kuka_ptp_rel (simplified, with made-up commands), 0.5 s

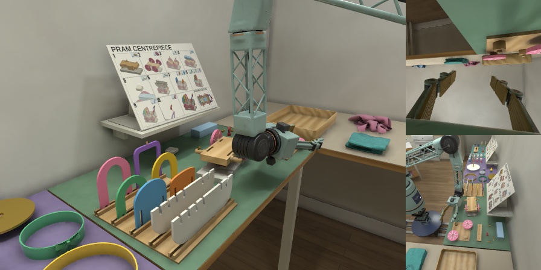R joints -4 67 118 -77 80 16, 587 -289 107, -17 -97 -15, 96 -20 18, 112. Torso joints 192. Base. Camera 302 731 462, 57 -75 -34, -80 -61 0

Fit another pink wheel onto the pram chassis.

PTP_REL {A1 3.26, A2 1.32, A3 8.37, A4 -25.31, A5 0.61, A6 0.57}
